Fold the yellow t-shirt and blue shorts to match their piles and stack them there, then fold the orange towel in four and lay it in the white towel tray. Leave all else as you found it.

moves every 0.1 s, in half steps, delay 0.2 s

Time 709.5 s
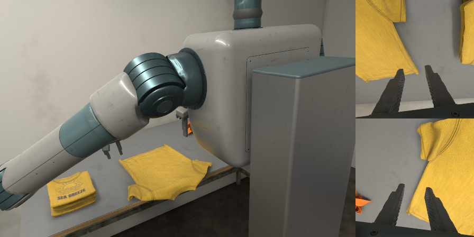C520 R502628535497595530429518432041e586555536 L420628489493586550407513465042e393583377

R484488498476520501500 L528488514458492492500
R486488498476520501500 L530488514459492494500
R484488498476522501500 L530488514457490494500
R484488498476522501500 L530488514457490494500e528478615
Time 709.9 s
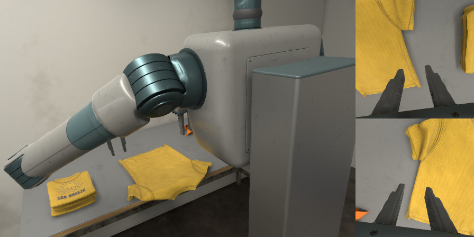C520 R499627535499599516421509439041e583555536 L424627491496596528409509458042e395582396

R483488496476520499500 L530488514459490494500e525464610
R487488496480516499500 L528488510465490495500e519460590
R491492495488510500500 Le512470557
hold
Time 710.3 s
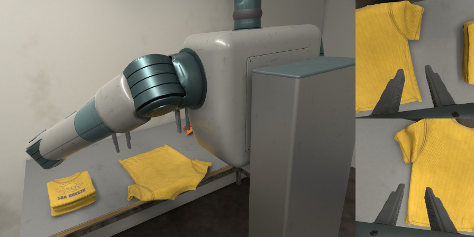C520 R496625535500600503414501449041e581555536 L429625494499600505412502452042e398577414

hold
R502498498
L502498498500500500500
hold
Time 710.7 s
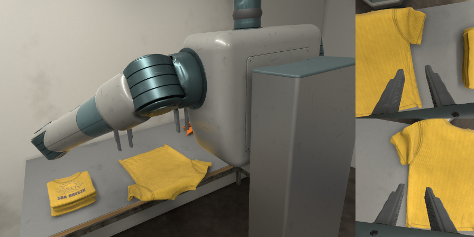C520 R495624534500600500413500450041e580555536 L430625494500600500413500451042e399575417

hold
L502498500
R504500499
hold
hold
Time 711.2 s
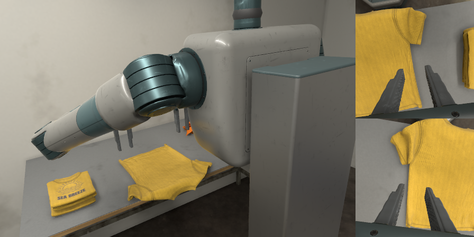C520 R495625534500600500413500450041e580555536 L430625494500600500413500451042e399575417

hold
hold
B504500500
B513500500
B522500500
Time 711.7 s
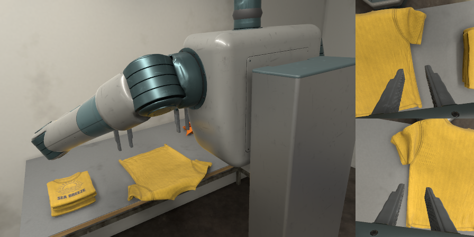C520 R495625535500600500413500450041e580555536 L430625494500600500413500451042e399575418

B531500500
B538500499
B543500499
B545500500
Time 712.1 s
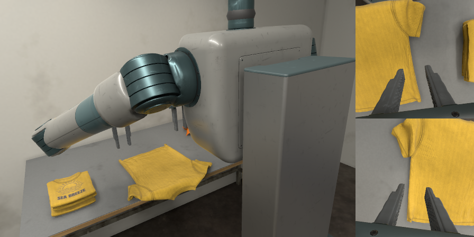C520 R490625544500600501413500450041e574556547 L425625504500600500413500451042e393575429

B546500500
B545500500
B542500500
B536500500
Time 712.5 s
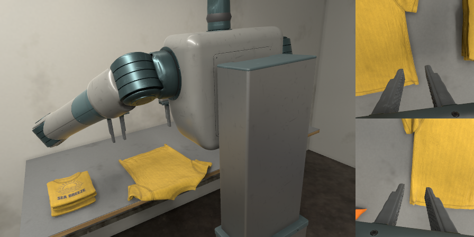C520 R480625562500600500413500450041e564555565 L415625522500600500413500451042e383575446

B529500499
B520500499
B511500500
hold
